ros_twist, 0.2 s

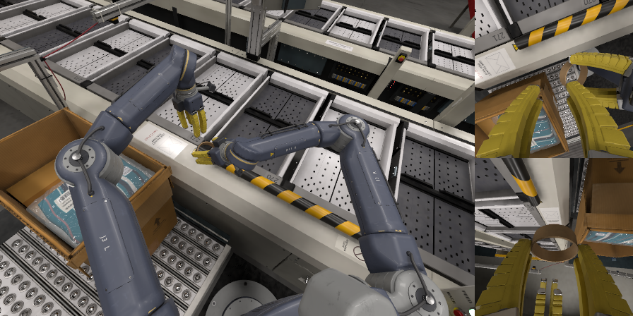R 626 73 359, 66 38 -65, -50 87 0, 77. L 679 104 428, -9 -5 -99, -86 -50 10, 45. Camera 124 141 1004, 55 -22 -81, -28 -96 7

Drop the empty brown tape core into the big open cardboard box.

right_twist: {linear: {x: 0.000, y: 0.001, z: 0.000}, angular: {x: 0.00, y: 0.00, z: 0.00}}
right_gripper: {position: 0.069}
left_twist: {linear: {x: -0.019, y: -0.013, z: -0.040}, angular: {x: 0.00, y: 0.00, z: 0.00}}
left_gripper: {position: 0.044}
